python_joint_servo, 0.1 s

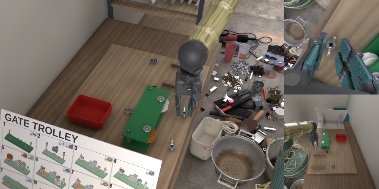R joints 130 29 58 128 -66 -63 -34, 528 -20 51, 0 0 -100, 89 46 0, 27. Torso joints 412. Camera 287 699 875, 35 -61 -72, -86 -50 1
arm.servo_j([2.278, 0.501, 1.007, 2.228, -1.145, -1.095, -0.601])
arm.gripper.move(0.027)
torso.move(0.412)

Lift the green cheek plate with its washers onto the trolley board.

arm.servo_j([2.308, 0.500, 1.048, 2.184, -1.074, -1.148, -0.599])
arm.gripper.move(0.057)
